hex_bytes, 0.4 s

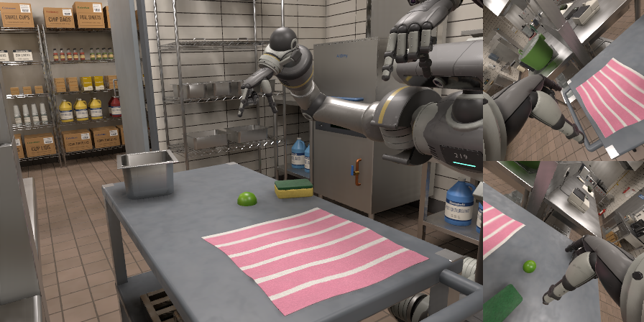R 36 112 985, 5 100 -8, -93 1 -36, 61, tips 13 -11 103, 13 89 104, 5 37 63, -9 34 56, -18 33 50. L 267 20 622, 0 100 0, 87 0 49, 61, tips 13 11 103, 13 -89 104, 5 -36 63, -8 -34 56, -18 -32 50. Camera 1201, -1 24 97, 100 4 0

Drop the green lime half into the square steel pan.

8B794195F8127C27E33F38008008008008008008008008008008008008008008008008008008008008003F3800800800800800800800800800800800800800800800
